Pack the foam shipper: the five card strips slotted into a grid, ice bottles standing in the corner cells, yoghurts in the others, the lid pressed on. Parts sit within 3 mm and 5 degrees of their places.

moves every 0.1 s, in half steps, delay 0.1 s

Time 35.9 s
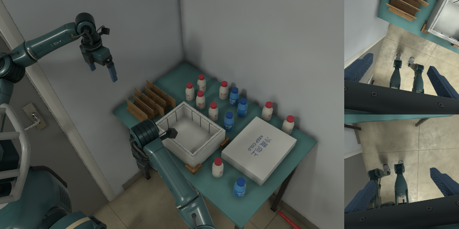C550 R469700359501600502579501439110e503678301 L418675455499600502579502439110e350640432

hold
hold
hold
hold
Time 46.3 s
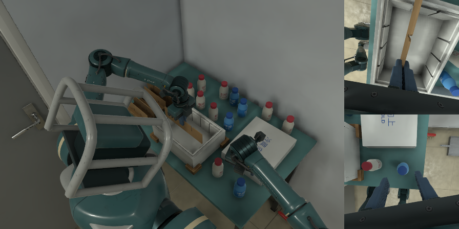C550 R544725373514596524585500447053e570682295 L491736437498600499573502568002e420662455

hold
L500510500
L498522499
L498530499
L499528502
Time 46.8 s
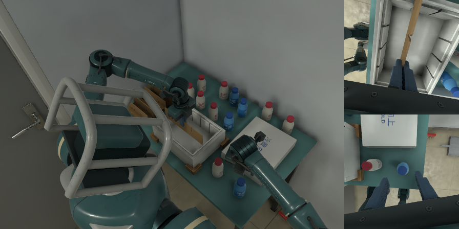C550 R544725373514596524585501447053e570682295 L490739437498600499573502568002e421664455

L501518503
hold
hold
hold
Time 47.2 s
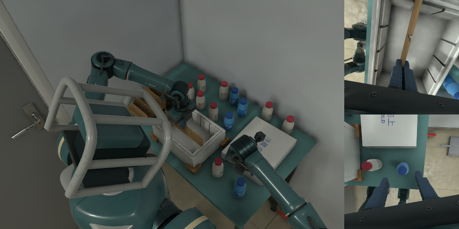C550 R544725373514596524585500447053e570682295 L490743437498600499573502568002e421665455

L498520499
L498542499
L500558500
L501558498e516520500
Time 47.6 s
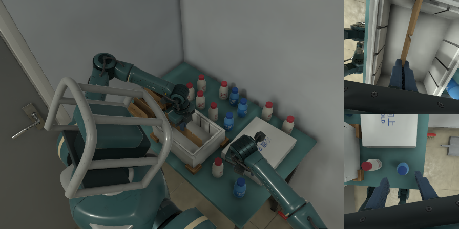C550 R544725373514596524585500447053e570682295 L490750437498600499573502568002e423669455

L499550497
L498540499
L497532501
L497528501500500500518
